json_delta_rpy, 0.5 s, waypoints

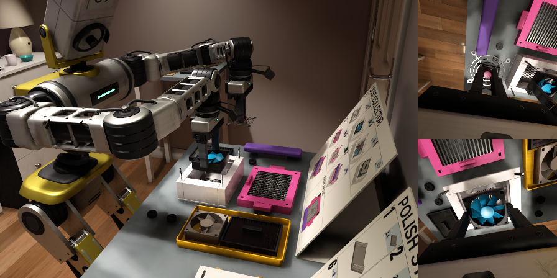R 380 49 903, 0 0 -100, 1 -100 0, 79. L 410 243 943, 0 0 -100, 1 -100 0, 16. Base. Camera 710 -734 1351, -35 83 -43, 93 36 -6

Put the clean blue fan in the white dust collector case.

{"right": {"position": {"x": -0.2, "y": 0.2, "z": -13.4}, "rotation": {"roll": 0.1, "pitch": -0.1, "yaw": 0.0}, "grip": 0.67}, "left": {"position": {"x": -0.1, "y": 0.1, "z": 0.0}, "grip": 0.10}, "base": {"forward": -0.1, "left": 0.0, "turn_left": 0.0}}
